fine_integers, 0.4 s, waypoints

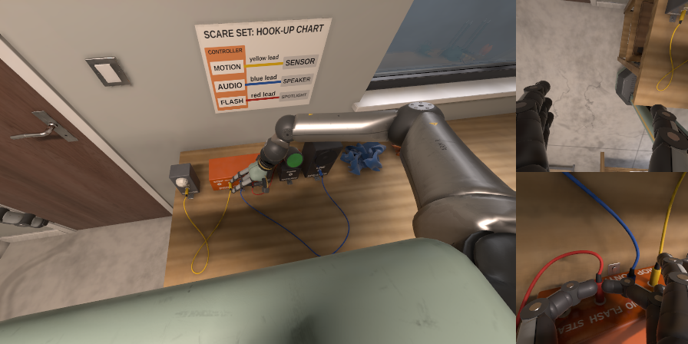R 486 -48 47, 4 35 -93, -6 93 35, 4, tips 0 -15 130, 23 78 146, 0 7 131, -23 78 145. L 305 468 337, 0 0 -100, 0 -100 0, 126, tips 0 76 145, 23 -74 147, 0 -74 147, -23 -74 147. Base. Head -10 55. Camera 122 -12 665, 56 -10 -82, -17 -99 0
48555,-4777,4687,-753,30371,5526,394,0,-1457,12967,2303,7757,14552,0,707,13056,-2303,7811,14505,30486,46803,33687,31406,-4,-26,12610,0,7572,14487,2303,-7408,14653,0,-7409,14653,-2303,-7409,14653,0,0,0,-1720,9611

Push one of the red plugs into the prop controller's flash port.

49165,-4655,5004,-760,30259,5600,0,0,447,11464,2303,7747,14560,0,-2066,10562,-2303,7794,14515,30655,46846,33619,31403,-4,-62,12610,0,7573,14487,2303,-7409,14653,0,-7409,14653,-2303,-7409,14653,-8,-1,0,-1714,9610
